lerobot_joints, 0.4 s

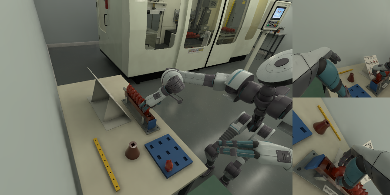R joints 103 63 -54 118 43 -103 33, 720 -413 136, -4 -48 -88, 100 -8 -1, 37, tips 21 28 153, 34 85 154, 8 86 154. L joints 86 38 -14 118 76 -71 44, 711 102 322, 8 -76 -65, -89 24 -39, 119, tips 21 14 152, 30 -130 154, 6 -130 154. Torso joints 311. Base. Camera 1212 187 769, -50 -64 -58, -82 56 9
{"right_j1.pos": 103.5, "right_j2.pos": 62.9, "right_j3.pos": -54.3, "right_j4.pos": 118.2, "right_j5.pos": 42.5, "right_j6.pos": -102.8, "right_j7.pos": 33.3, "right_grip.pos": 31, "right_thumb_x.pos": 21.3, "right_thumb_y.pos": 27.9, "right_thumb_z.pos": 153.1, "right_index_x.pos": 34.0, "right_index_y.pos": 85.0, "right_index_z.pos": 154.5, "right_middle_x.pos": 8.0, "right_middle_y.pos": 85.9, "right_middle_z.pos": 154.4, "left_j1.pos": 85.7, "left_j2.pos": 37.8, "left_j3.pos": -14.2, "left_j4.pos": 118.1, "left_j5.pos": 76.2, "left_j6.pos": -71.1, "left_j7.pos": 43.6, "left_grip.pos": 100, "left_thumb_x.pos": 21.4, "left_thumb_y.pos": 13.5, "left_thumb_z.pos": 151.9, "left_index_x.pos": 29.9, "left_index_y.pos": -129.6, "left_index_z.pos": 153.6, "left_middle_x.pos": 5.8, "left_middle_y.pos": -130.1, "left_middle_z.pos": 154.5, "t1.pos": 310.7, "forward.pos": 0.0, "left.pos": 0.0, "turn_left.pos": 0.0}

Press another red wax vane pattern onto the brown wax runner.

{"right_j1.pos": 104.3, "right_j2.pos": 62.0, "right_j3.pos": -54.2, "right_j4.pos": 118.2, "right_j5.pos": 42.7, "right_j6.pos": -104.2, "right_j7.pos": 33.1, "right_grip.pos": 42, "right_thumb_x.pos": 21.2, "right_thumb_y.pos": 20.0, "right_thumb_z.pos": 153.2, "right_index_x.pos": 34.2, "right_index_y.pos": 94.4, "right_index_z.pos": 154.4, "right_middle_x.pos": 7.9, "right_middle_y.pos": 95.3, "right_middle_z.pos": 154.3, "left_j1.pos": 85.6, "left_j2.pos": 37.9, "left_j3.pos": -14.2, "left_j4.pos": 118.1, "left_j5.pos": 76.2, "left_j6.pos": -71.1, "left_j7.pos": 43.5, "left_grip.pos": 100, "left_thumb_x.pos": 21.3, "left_thumb_y.pos": 13.5, "left_thumb_z.pos": 151.9, "left_index_x.pos": 29.9, "left_index_y.pos": -129.5, "left_index_z.pos": 153.6, "left_middle_x.pos": 5.8, "left_middle_y.pos": -130.1, "left_middle_z.pos": 154.5, "t1.pos": 310.8, "forward.pos": 0.1, "left.pos": -0.3, "turn_left.pos": 0.0}
